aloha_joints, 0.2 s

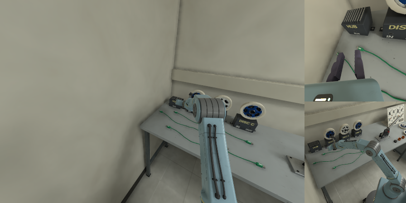R joints 4 43 -7 81 -69 -18 -88, 817 -69 151, 87 8 -49, -6 -96 -26, 27. Torso joints 472. Base. Camera 31 186 625, 87 1 -50, 1 -100 0
[0.076, 0.755, -0.114, 1.407, -1.210, -0.311, -1.542, 0.38, 0.472, 0.000, 0.000, 0.000]

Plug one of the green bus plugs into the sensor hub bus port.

[0.086, 0.853, -0.088, 1.312, -1.255, -0.520, -1.636, 0.38, 0.472, 0.000, 0.000, 0.000]
